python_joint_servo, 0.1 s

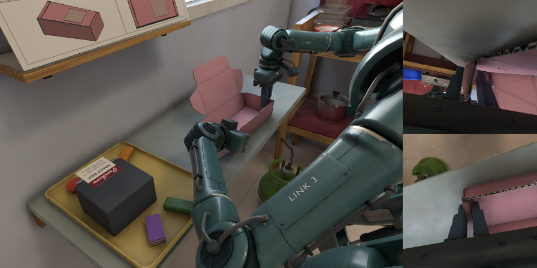R joints 62 32 -68 104 -112 101 -116, 432 -114 43, 0 0 -100, -4 100 0, 10. L joints 28 49 -49 107 107 -49 114, 399 75 26, 4 -89 -46, 100 5 0, 23. Torso joints 327. Base. Camera 68 621 475, 54 -61 -58, -76 -65 -2
right.servo_j([1.083, 0.557, -1.193, 1.821, -1.946, 1.762, -2.032])
right.gripper.move(0.010)
left.servo_j([0.491, 0.860, -0.854, 1.861, 1.861, -0.862, 1.995])
left.gripper.move(0.023)
torso.move(0.327)
base.move(0.000, 0.000, 0.000)

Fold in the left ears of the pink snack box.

right.servo_j([1.077, 0.556, -1.198, 1.815, -1.952, 1.754, -2.037])
right.gripper.move(0.009)
left.servo_j([0.486, 0.887, -0.844, 1.872, 1.862, -0.855, 2.010])
left.gripper.move(0.027)
